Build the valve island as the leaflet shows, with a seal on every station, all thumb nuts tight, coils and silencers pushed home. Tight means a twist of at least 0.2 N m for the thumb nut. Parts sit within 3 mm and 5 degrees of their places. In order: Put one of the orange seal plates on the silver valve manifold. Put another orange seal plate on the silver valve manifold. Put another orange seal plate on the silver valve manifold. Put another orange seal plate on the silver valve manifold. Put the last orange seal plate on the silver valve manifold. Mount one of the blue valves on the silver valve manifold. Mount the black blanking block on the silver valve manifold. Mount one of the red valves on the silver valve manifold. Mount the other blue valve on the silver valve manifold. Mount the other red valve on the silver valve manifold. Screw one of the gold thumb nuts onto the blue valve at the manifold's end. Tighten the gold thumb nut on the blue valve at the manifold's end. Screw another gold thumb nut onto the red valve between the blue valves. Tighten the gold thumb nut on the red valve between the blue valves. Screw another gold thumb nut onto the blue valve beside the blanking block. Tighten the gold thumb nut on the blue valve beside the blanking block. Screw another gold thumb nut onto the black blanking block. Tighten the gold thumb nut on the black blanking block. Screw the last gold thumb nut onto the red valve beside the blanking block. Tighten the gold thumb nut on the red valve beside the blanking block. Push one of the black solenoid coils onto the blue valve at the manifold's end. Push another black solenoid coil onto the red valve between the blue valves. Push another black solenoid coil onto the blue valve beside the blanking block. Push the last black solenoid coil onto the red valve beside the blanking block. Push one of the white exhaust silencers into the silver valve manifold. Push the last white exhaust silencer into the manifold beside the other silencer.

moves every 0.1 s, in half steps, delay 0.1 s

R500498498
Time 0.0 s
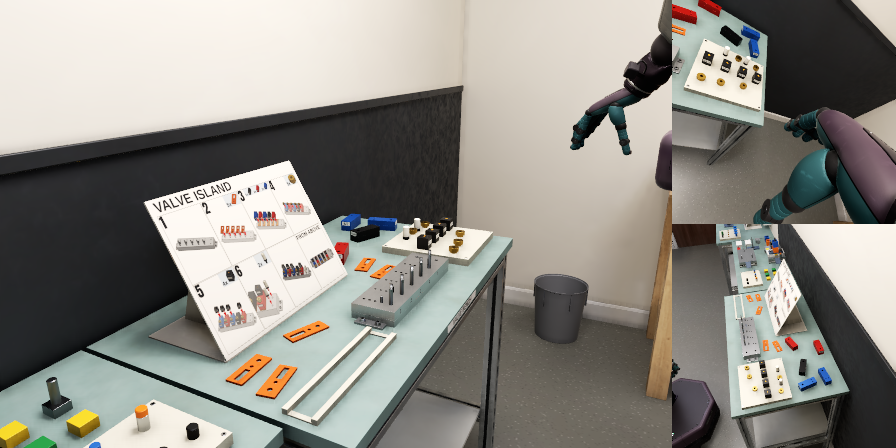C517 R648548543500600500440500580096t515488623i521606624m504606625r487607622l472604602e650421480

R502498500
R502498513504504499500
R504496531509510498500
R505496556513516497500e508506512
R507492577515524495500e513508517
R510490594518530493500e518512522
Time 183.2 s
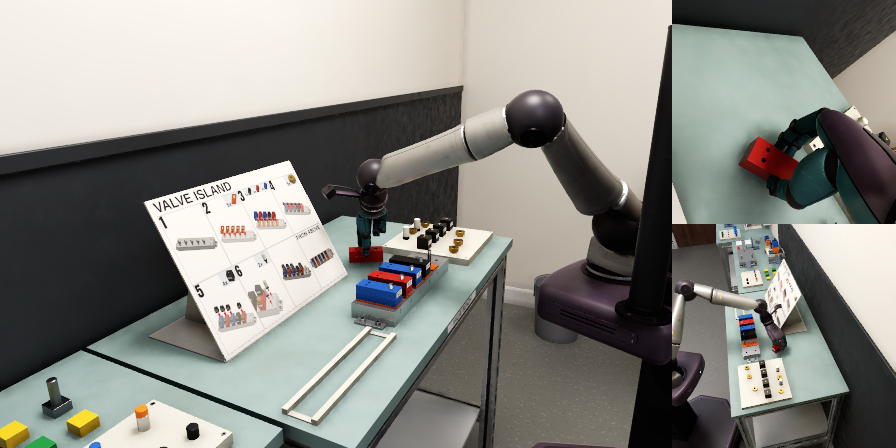C517 R514609553500600500500500600027t515525624i524567625m506567625r490543556l478542551e585524478

Rt499500500i500499500m500499500
Rt500498500i500502500m500502500
Rt500496500i500504500m500504500
Rt500492500i500510500m500509500r500499502l500499501
Rr500496504l501498505
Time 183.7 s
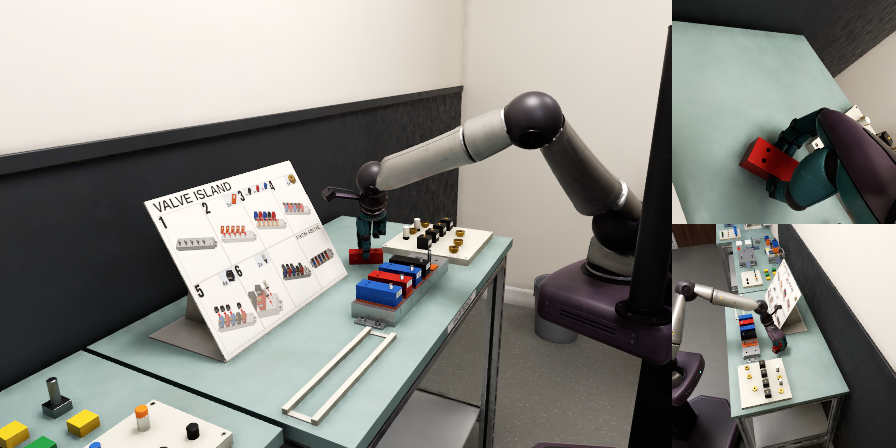C517 R514610553500600500500500600036t515520624i524572626m507572625r490543556l478542551e584524478

Rt500496500i500505500r500499505l500498504
Rr500499503l501498506
Rr500501505
Rl501499504
hold
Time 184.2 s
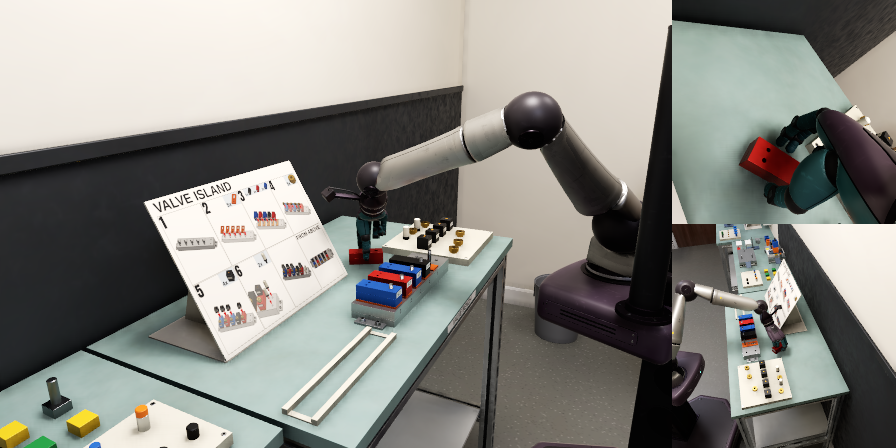C517 R514610553500600500500500600046t515516624i524577626m507577625r490541563l479539558e584524478

Rr500500502
hold
Rr500499501
Rr500499501
hold
R502496500
R504490501
R504482501
R504468499
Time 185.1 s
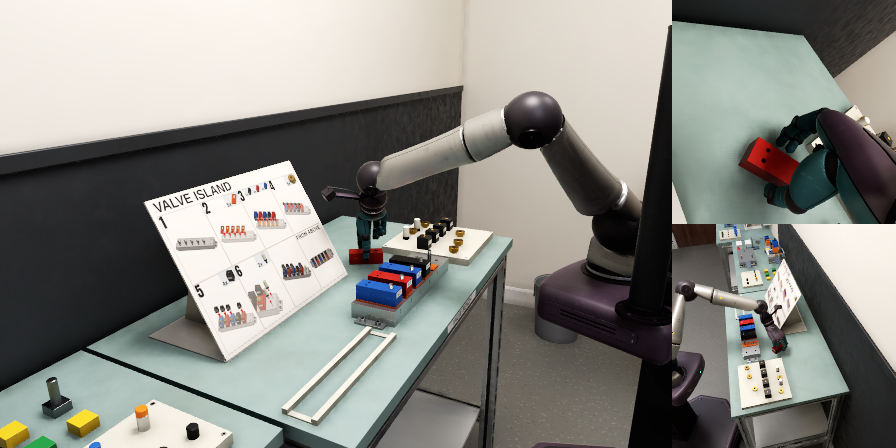C517 R514610553500600500500500600046t515516624i524577626m507577625r490540566l479539559e584524478

R502456498500498500500t500495500i500506500m500506500
R502458498500490500500t500483500i500518500m500518500
R502468500500478500500t500474499i500526499m500526500
R502482500500454500500
R502492500500430500500
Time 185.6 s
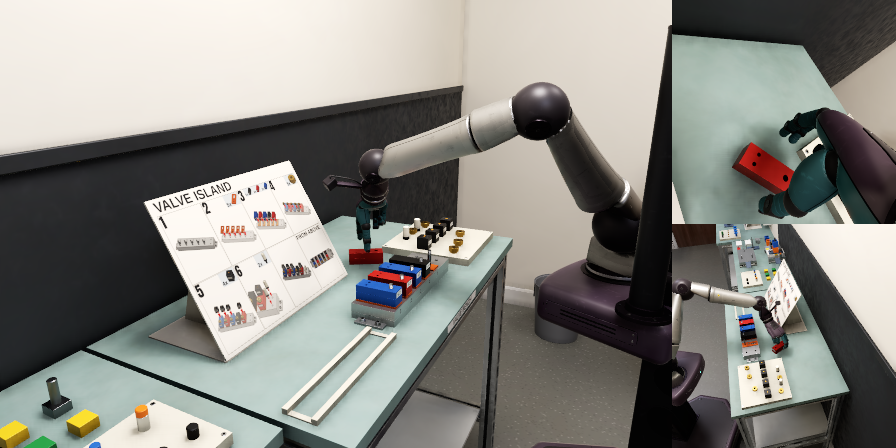C517 R514603553500600500494500600087t515497624i524598626m507598626r490540566l479539559e587521478

R504496501500408500500
R504498499500396502500
R504498499500394502500
R502496498500398502500
R502494498502404502500e558460624
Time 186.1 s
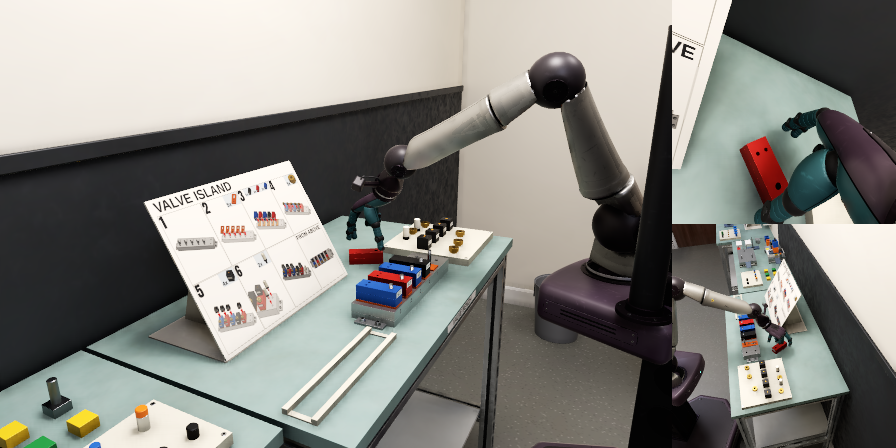C517 R515603553501600499436501577096t515489623i524604625m507604625r490540566l479539559e599508492

R502494498502408502500e549474618
R502494498501410504500
R502496500500412502500e538498622
R502494500499418504500
R500492500499436504500
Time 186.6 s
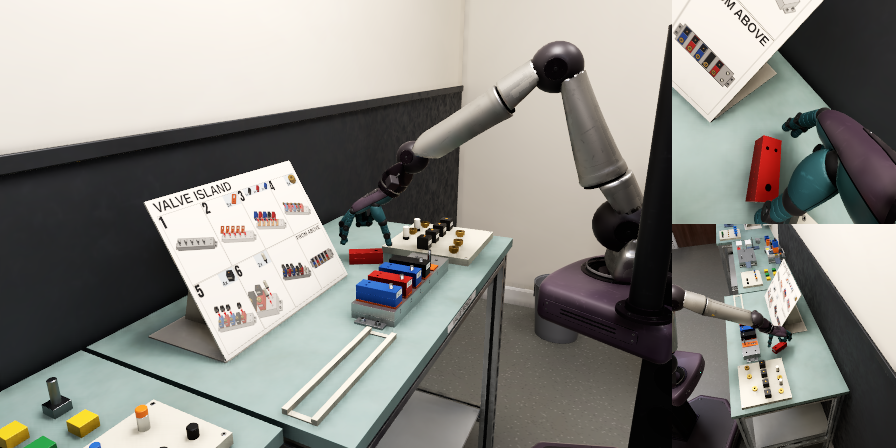C517 R515603553501600501403501525096t515489623i524604625m507604625r490540566l479539559e609503516

R500492500497456504500
hold
R502498498498490502500
hold
hold
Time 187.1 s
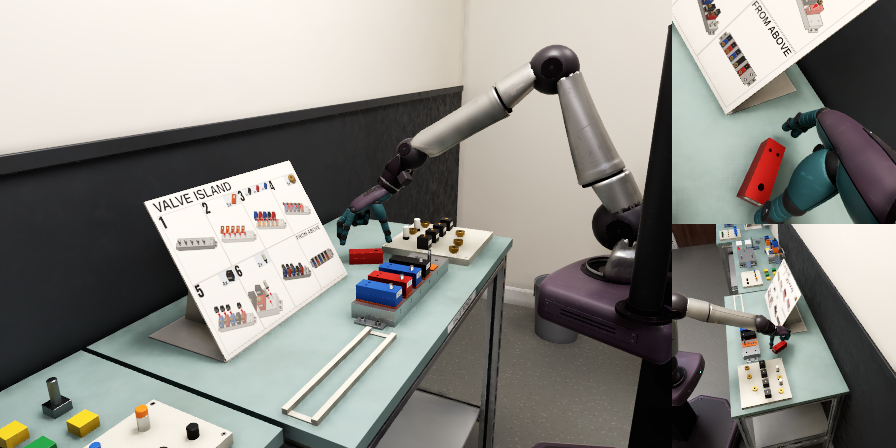C517 R514602553500600500400500500096t515489623i524604625m507604625r490540566l479539559e612504528

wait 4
R502500500
hold
hold
hold
R502500498500498500500
R505506497
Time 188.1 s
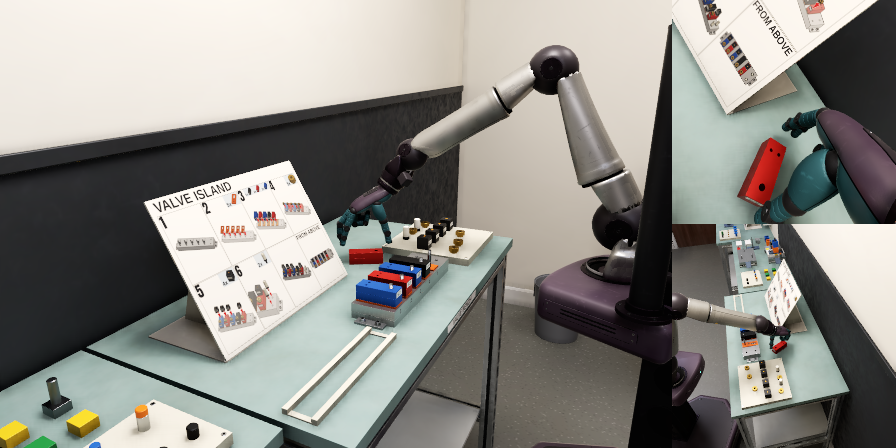C517 R514603553499600500400499500096t515489623i524604625m507604625r490540566l479539559e612505528

R505516497
R504528499500498500500
R502536500
R502538500t500509501i500494501m500495500
R502532498i500493501
